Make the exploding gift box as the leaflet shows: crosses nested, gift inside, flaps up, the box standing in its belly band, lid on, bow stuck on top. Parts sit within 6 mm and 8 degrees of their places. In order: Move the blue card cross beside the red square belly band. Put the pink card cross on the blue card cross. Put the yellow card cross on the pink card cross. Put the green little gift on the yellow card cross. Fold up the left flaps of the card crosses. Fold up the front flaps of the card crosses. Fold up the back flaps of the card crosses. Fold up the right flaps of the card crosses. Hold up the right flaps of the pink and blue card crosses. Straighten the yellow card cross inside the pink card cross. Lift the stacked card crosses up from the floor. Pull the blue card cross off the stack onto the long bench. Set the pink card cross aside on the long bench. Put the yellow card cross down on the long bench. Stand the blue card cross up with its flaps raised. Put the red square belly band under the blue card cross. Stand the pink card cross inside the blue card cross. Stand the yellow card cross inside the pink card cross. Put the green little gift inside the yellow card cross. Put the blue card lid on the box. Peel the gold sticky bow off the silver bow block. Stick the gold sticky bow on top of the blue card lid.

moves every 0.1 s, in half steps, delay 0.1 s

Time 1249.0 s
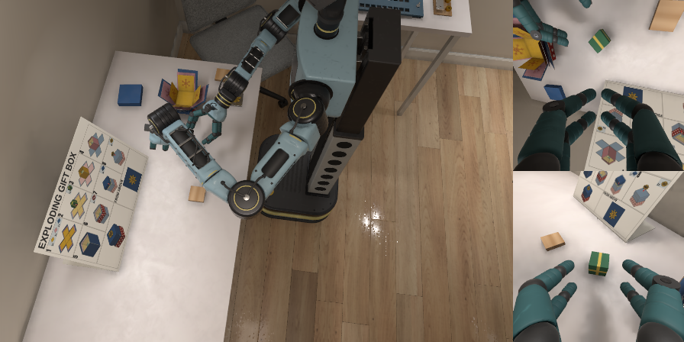C569 R455810404439555443428491569065t518460631i519540631m481540631r481459632e524786504 L429777384473593523493523403006t519511631i519489631m481488631r481511631e498734320

R488538484487518494500 L500494482
R490528489489514495500 L501494490
R495516495 L501496494
hold
hold
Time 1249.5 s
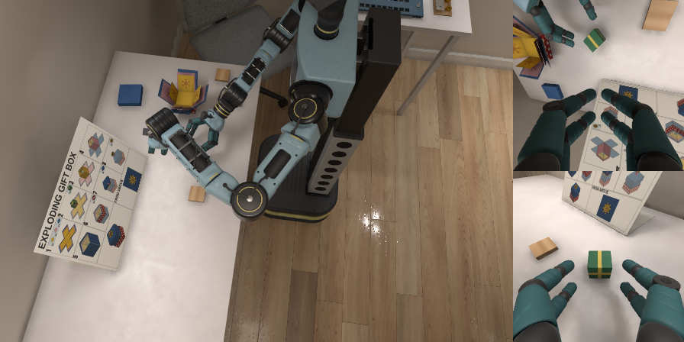C569 R452817401435553445436500577065t518460631i519540631m481540631r481459632e528789496 L428777380473593523494522403006t519511631i519489631m481488631r481511631e500733318

hold
hold
hold
R501500504 L503498504
hold
R501498504
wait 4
